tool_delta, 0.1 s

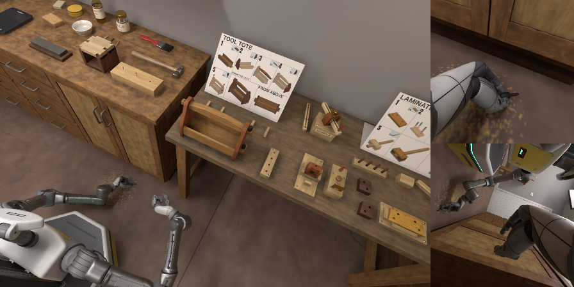R -185 1385 507, -20 27 94, -98 -9 -19, 18, tips 15 27 134, 16 74 135, 7 47 80, -11 43 71. L -473 1800 743, 71 70 4, 15 -10 -98, 4, tips 16 -36 134, 17 -65 134, 7 -48 70, -11 -44 62. Base. Camera 1815, 9 84 54, 99 -10 0

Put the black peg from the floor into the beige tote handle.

R500500500500500500499t500500500i500500500m500500500r500500499 L501501500500500500496t500491498i501508498m500499498r500499499 B500500500
